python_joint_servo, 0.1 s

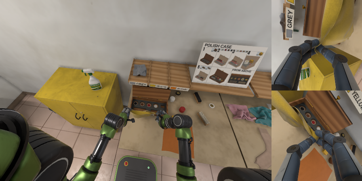R joints -5 -17 126 32 -96 30, 456 -110 1079, 71 22 -67, 65 -57 50, 0, tips 0 -5 146, 12 4 147, -12 3 148. L joints -15 -23 128 7 -83 11, 454 112 1077, 85 -19 -49, -51 -10 -85, 0, tips 0 6 146, 12 -3 148, -12 -3 147. Torso joints 814. Base. Camera 104 11 1811, 59 9 -80, 14 -99 0
right.servo_j([-0.079, -0.296, 2.202, 0.560, -1.682, 0.521])
right.gripper.move(0.000)
right.move_thumb(0.000, -0.005, 0.146)
right.move_index(0.012, 0.004, 0.147)
right.move_middle(-0.012, 0.003, 0.148)
left.servo_j([-0.266, -0.409, 2.233, 0.118, -1.443, 0.195])
left.gripper.move(0.000)
left.move_thumb(0.000, 0.006, 0.146)
left.move_index(0.012, -0.003, 0.148)
left.move_middle(-0.012, -0.003, 0.147)
torso.move(0.814)
base.move(0.000, 0.000, 0.000)

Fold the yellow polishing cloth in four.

right.servo_j([0.006, -0.299, 2.185, 0.733, -1.712, 0.583])
right.move_thumb(0.000, 0.006, 0.141)
right.move_index(0.012, -0.004, 0.144)
right.move_middle(-0.012, -0.006, 0.144)
left.servo_j([-0.281, -0.429, 2.258, 0.110, -1.464, 0.211])
left.move_thumb(0.000, -0.004, 0.141)
left.move_index(0.012, 0.007, 0.143)
left.move_middle(-0.012, 0.006, 0.143)
